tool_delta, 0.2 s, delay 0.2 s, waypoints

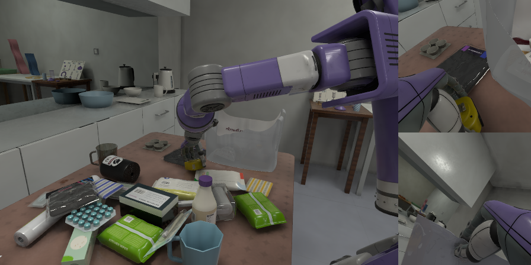R 554 61 1216, -46 64 62, -39 -77 51, 0, tips 18 36 125, 21 52 126, 4 48 126, -12 46 121. L 10 426 918, 31 95 3, 53 -15 -83, 64, tips 16 -7 125, 21 -87 125, 4 -86 125, -13 -86 121. Base. Camera 465, 1 31 95, 100 -4 0

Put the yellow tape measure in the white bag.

R500500499500500500500t500522492i499488495m500494497r500499500 L501501489500500500486t501470496i499517499m500510499r500504500 B500500500
